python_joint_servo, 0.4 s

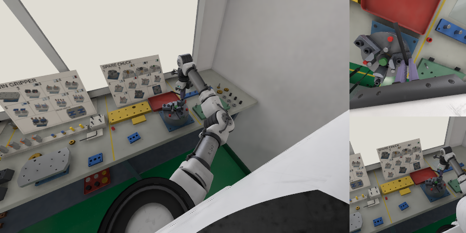R joints 65 79 -66 71 70 -109 -34, 762 -344 991, 0 0 -100, 56 -83 0, 7. Torso joints 686. Base. Head -26 49. Camera 241 -34 1475, 59 -29 -75, -44 -90 0
arm.servo_j([1.142, 1.374, -1.144, 1.243, 1.229, -1.899, -0.593])
arm.gripper.move(0.007)
torso.move(0.686)
base.move(0.000, 0.000, 0.000)
head.move(-0.450, 0.849)

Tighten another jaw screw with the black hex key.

arm.servo_j([1.168, 1.442, -1.232, 1.248, 1.330, -1.846, 0.246])
arm.gripper.move(0.000)
torso.move(0.679)
base.move(0.000, 0.000, -0.001)
